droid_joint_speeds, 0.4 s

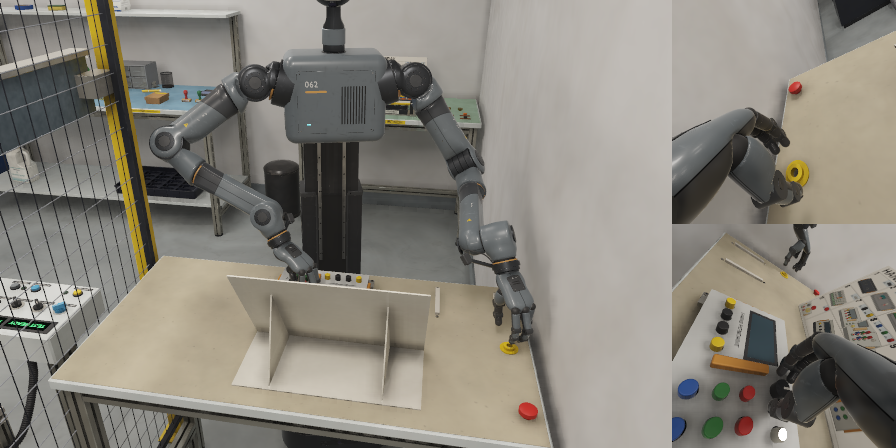R joints 15 62 -70 120 13 -33 35, 383 -112 55, 0 0 -100, 66 75 0, 32, tips 17 22 124, 26 71 125, 6 71 125, -13 40 65. L joints 11 35 -22 82 15 -51 40, 604 371 59, 0 0 -100, -97 -26 0, 51, tips 16 -13 124, 27 -81 125, 6 -81 125, -13 -41 67. Torso joints 815. Camera 1590 -120 863, -89 7 -45, 8 100 0

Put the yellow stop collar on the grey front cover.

[0.05, 0.13, 0.03, 0.19, 0.09, -0.09, 0.01, 0.59, 0.000, -0.011, 0.000, 0.001, 0.009, 0.000, 0.000, 0.011, 0.000, 0.001, 0.000, 0.003, 0.00, 0.00, 0.00, 0.00, 0.00, 0.00, 0.00, 0.46, 0.000, 0.000, 0.000, 0.000, 0.000, 0.000, 0.000, 0.000, 0.000, 0.000, 0.000, 0.000, 0.000]
